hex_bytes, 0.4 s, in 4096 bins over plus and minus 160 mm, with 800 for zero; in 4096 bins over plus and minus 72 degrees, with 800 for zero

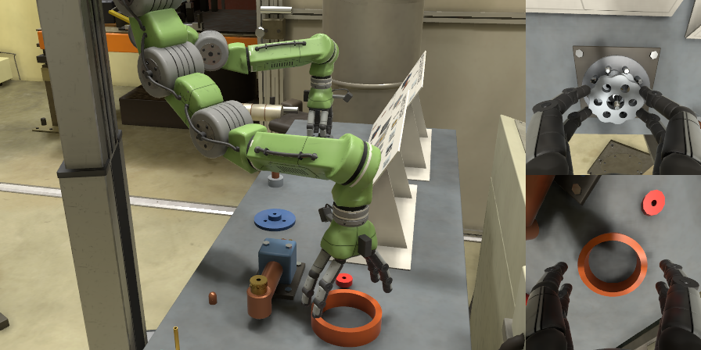R 135 632 884, 0 100 0, 89 0 46, 126, tips 18 -74 147, 18 74 146, -18 74 147, -18 -74 147. L 153 624 1655, -1 100 0, -26 -1 -96, 68, tips 19 44 147, 18 -40 146, -18 -40 147, -18 44 147. Base. Camera 699, -1 41 91, 100 2 0

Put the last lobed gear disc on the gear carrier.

8008008008008008000008008008008008008008008008008008008007FC7FC85E80080080093F800800800800800800800800800800800800800800800
